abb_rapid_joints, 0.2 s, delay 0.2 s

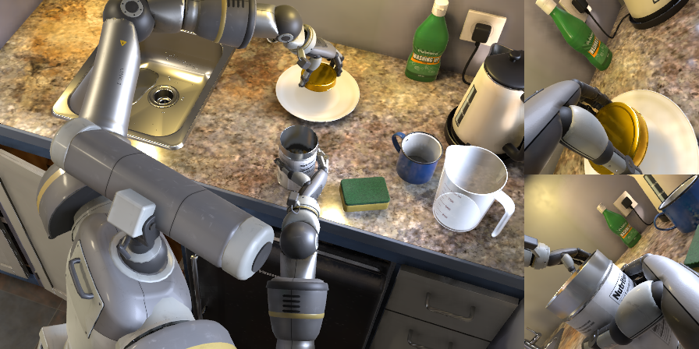R joints 58 6 -51 108 -164 30 -78, 605 213 74, -3 100 0, 100 3 1, 75, tips 13 -4 104, 18 86 105, 4 79 106, -10 80 103, -24 89 85. L joints -20 125 38 87 97 -42 27, 751 379 91, 0 0 -100, -100 0 0, 79, tips 12 8 104, 17 -82 105, 3 -84 106, -11 -81 102, -23 -79 90. Torso joints 145. Camera 137 -519 1137, 28 54 -80, 90 -44 2
T_ROB_R: MoveAbsJ [57.5,6.0,-51.2,108.0,-164.3,29.7,-77.8], vmax, fine, tool0;
T_ROB_R: g_MoveTo 74.5;
T_ROB_R: Set_thumb [12.8,-4.5,104.3];
T_ROB_R: Set_index [18.0,86.1,105.2];
T_ROB_R: Set_middle [4.1,79.2,105.8];
T_ROB_R: Set_ring [-10.0,80.2,102.7];
T_ROB_R: Set_little [-23.7,89.0,84.8];
T_ROB_L: MoveAbsJ [-20.4,124.5,37.8,86.8,97.2,-41.6,27.2], vmax, fine, tool0;
T_ROB_L: g_MoveTo 78.8;
T_ROB_L: Set_thumb [12.1,8.2,103.9];
T_ROB_L: Set_index [16.9,-82.4,105.4];
T_ROB_L: Set_middle [3.3,-84.1,105.6];
T_ROB_L: Set_ring [-11.2,-81.1,102.4];
T_ROB_L: Set_little [-23.3,-79.2,90.2];
Set_torso [144.9];

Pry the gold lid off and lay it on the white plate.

T_ROB_R: MoveAbsJ [57.5,6.1,-51.3,107.9,-164.3,29.6,-77.9], vmax, fine, tool0;
T_ROB_R: g_MoveTo 59.4;
T_ROB_R: Set_thumb [10.0,34.8,102.3];
T_ROB_R: Set_index [16.7,69.0,108.2];
T_ROB_R: Set_middle [4.1,67.4,104.0];
T_ROB_R: Set_ring [-9.8,75.1,102.9];
T_ROB_L: MoveAbsJ [-25.4,125.0,37.8,83.8,97.3,-37.4,25.7], vmax, fine, tool0;
T_ROB_L: g_MoveTo 64.1;
T_ROB_L: Set_thumb [12.7,-32.7,104.9];
T_ROB_L: Set_index [15.8,-62.2,106.5];
T_ROB_L: Set_middle [3.6,-71.1,105.5];
T_ROB_L: Set_ring [-10.0,-73.9,103.0];
T_ROB_L: Set_little [-23.4,-79.1,90.3];
